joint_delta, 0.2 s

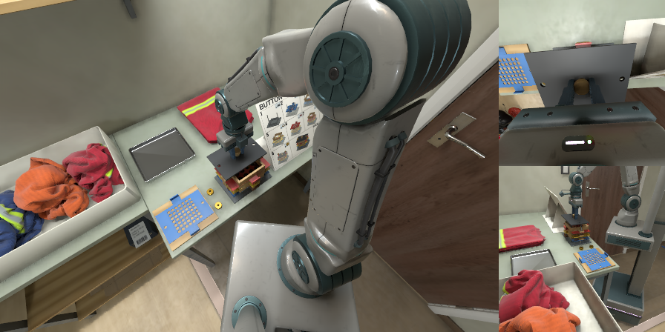R joints -25 14 13 121 -5 45 -3, 385 240 170, 0 0 -100, 70 -72 1, 27. Torso joints 505. Base. Head 6 57. Camera -7 157 703, 54 5 -84, 10 -100 0

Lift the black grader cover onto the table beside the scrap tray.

R474539506436491526529473 B500500500
